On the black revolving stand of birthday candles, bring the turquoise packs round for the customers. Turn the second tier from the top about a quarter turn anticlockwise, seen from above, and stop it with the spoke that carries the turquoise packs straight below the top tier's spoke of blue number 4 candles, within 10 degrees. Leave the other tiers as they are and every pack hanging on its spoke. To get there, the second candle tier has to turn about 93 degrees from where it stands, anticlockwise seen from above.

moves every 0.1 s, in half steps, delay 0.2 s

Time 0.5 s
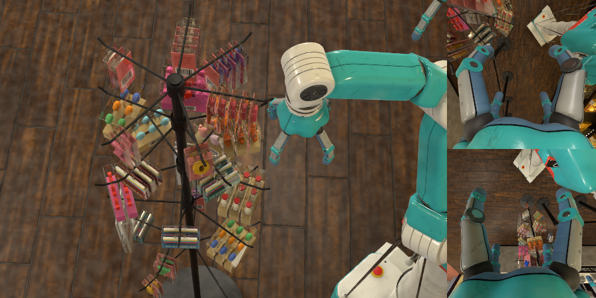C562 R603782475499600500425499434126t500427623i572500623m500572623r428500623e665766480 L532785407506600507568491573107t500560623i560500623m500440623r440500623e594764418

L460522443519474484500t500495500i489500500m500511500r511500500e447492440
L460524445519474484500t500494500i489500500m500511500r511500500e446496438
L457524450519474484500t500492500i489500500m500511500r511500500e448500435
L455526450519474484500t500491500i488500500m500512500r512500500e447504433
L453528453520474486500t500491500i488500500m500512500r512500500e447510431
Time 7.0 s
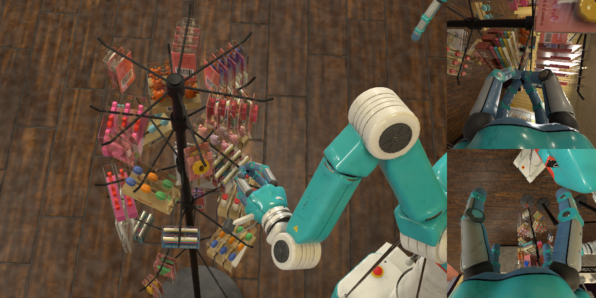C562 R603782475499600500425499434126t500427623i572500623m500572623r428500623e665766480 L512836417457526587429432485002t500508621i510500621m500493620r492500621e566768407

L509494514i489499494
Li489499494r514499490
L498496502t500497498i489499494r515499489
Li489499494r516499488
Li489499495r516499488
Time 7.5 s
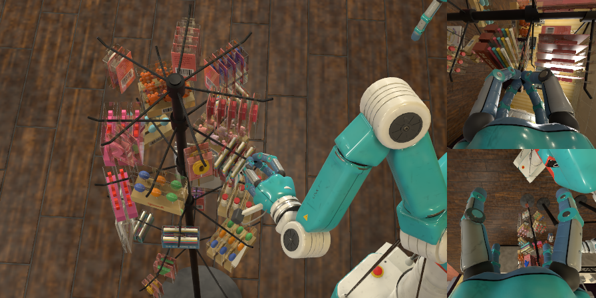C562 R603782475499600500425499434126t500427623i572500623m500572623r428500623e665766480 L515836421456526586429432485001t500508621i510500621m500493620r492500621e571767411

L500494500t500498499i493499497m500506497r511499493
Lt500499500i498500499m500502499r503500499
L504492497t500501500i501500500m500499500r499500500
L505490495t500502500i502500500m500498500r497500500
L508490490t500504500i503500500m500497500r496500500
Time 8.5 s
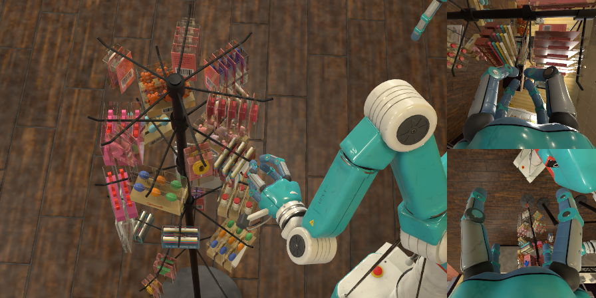C562 R603782475499600500425499434126t500427623i572500623m500572623r428500623e665766480 L518832417456526586429432484018t500516621i517500622m500485621r483500622e573766409

L531470441t500520501i520500501m500479501r480500501e522482461
L524476450t500523500i524500500m500476500r476500500
L517482466t500516500i518500500m500482500r482500500
L509490484500500498500
L503494495
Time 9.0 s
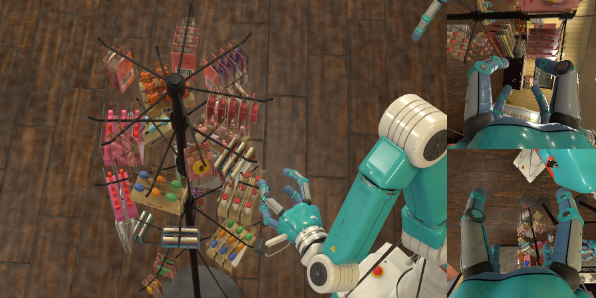C562 R603782475499600500425499434126t500427623i572500623m500572623r428500623e665766480 L526826402457525586429432484067t500541623i539500623m500461623r461500623e578761400

hold
hold
hold
hold
L500496498
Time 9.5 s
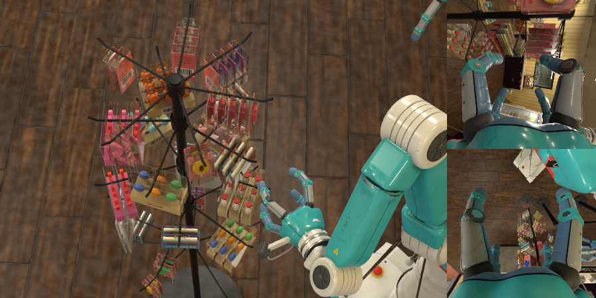C562 R603782475499600500425499434126t500427623i572500623m500572623r428500623e665766480 L527825401457526586428432484079t500546623i546500623m500454623r454500623e579761399

L500494498
hold
L502496500
hold
hold
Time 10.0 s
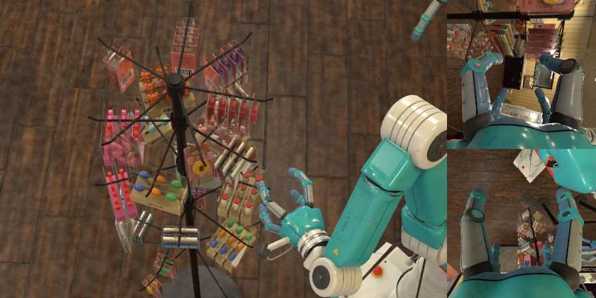C562 R603782475499600500425499434126t500427623i572500623m500572623r428500623e665766480 L526825401457526586428432484079t500546623i546500623m500454623r454500623e579761399

hold
hold
hold
hold
hold
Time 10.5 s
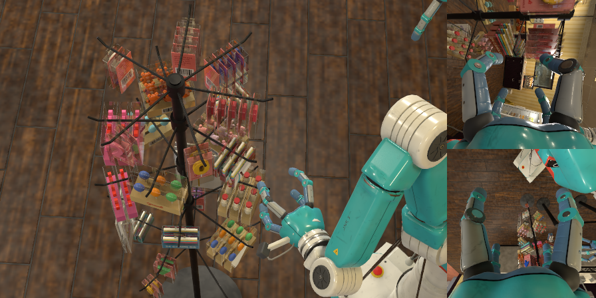C562 R603782475499600500425499434126t500427623i572500623m500572623r428500623e665766480 L527825401457526586428432484079t500546623i546500623m500454623r454500623e579761399

hold
hold
hold
hold
hold
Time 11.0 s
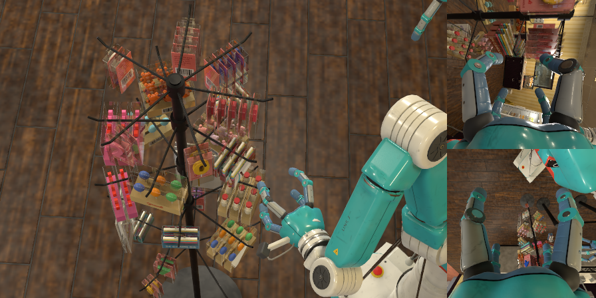C562 R603782475499600500425499434126t500427623i572500623m500572623r428500623e665766480 L527825401457526586428432484079t500546623i546500623m500454623r454500623e579761399

hold
hold
hold
hold
hold
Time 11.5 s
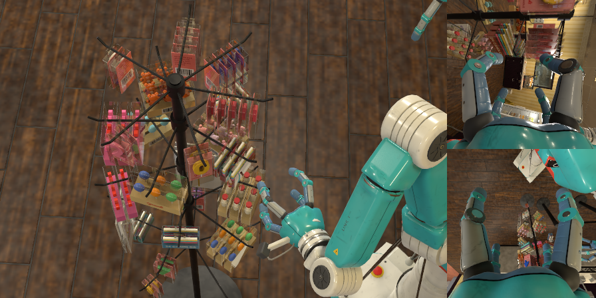C562 R603782475499600500425499434126t500427623i572500623m500572623r428500623e665766480 L527825401457526586428432484079t500546623i546500623m500454623r454500623e579761399

done
